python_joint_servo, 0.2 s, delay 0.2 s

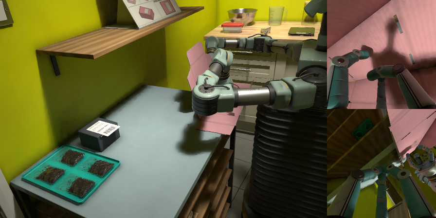R joints 83 43 -77 72 -76 97 60, 549 -159 854, -16 77 -61, -37 52 76, 0, tips 0 -5 146, 6 2 146, -4 3 147. L joints 89 35 -78 124 -118 105 151, 395 72 833, 2 -23 -97, -6 97 -23, 49, tips 0 -21 116, 31 -19 146, -34 -20 148. Torso joints 185. Base. Camera 87 1147 1413, 45 -75 -48, -88 -47 -8
right.servo_j([1.440, 0.753, -1.353, 1.259, -1.335, 1.685, 1.043])
right.gripper.move(0.000)
right.move_thumb(0.000, -0.005, 0.146)
right.move_index(0.006, 0.002, 0.146)
right.move_middle(-0.004, 0.003, 0.147)
left.servo_j([1.559, 0.603, -1.356, 2.170, -2.061, 1.834, 2.629])
left.gripper.move(0.049)
left.move_thumb(0.000, -0.021, 0.116)
left.move_index(0.031, -0.019, 0.146)
left.move_middle(-0.034, -0.020, 0.148)
torso.move(0.185)
base.move(0.000, 0.000, 0.000)

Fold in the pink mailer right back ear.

right.servo_j([1.448, 0.757, -1.407, 1.328, -1.401, 1.615, 1.365])
right.gripper.move(0.049)
right.move_thumb(0.000, 0.024, 0.123)
right.move_index(-0.031, -0.018, 0.109)
right.move_middle(0.033, -0.019, 0.107)
left.servo_j([1.507, 0.565, -1.387, 2.162, -2.123, 1.800, 2.664])
left.gripper.move(0.048)
left.move_thumb(0.000, -0.022, 0.119)
left.move_middle(-0.034, -0.019, 0.148)
